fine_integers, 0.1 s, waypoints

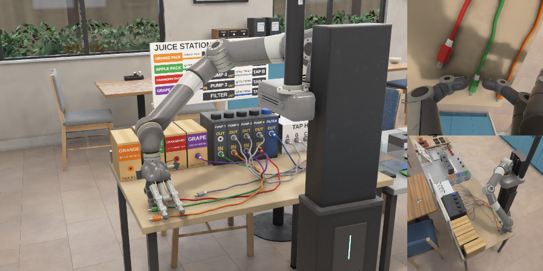R 243 509 812, -14 -4 -99, -96 -24 14, 26, tips 0 -26 158, 30 125 157, 0 23 160, -30 123 159. Base. Camera -1181 764 1508, 92 -28 -29, -30 -96 -2
24338,50910,81159,23875,-18600,-1317,2593,0,-2583,15800,3034,12498,15677,0,2340,15986,-3034,12274,15884,0,0,0

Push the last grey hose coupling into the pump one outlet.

24318,50834,81338,23875,-18600,-1316,2549,0,-2526,15796,3034,12490,15690,0,2318,15995,-3034,12474,15684,12,0,1
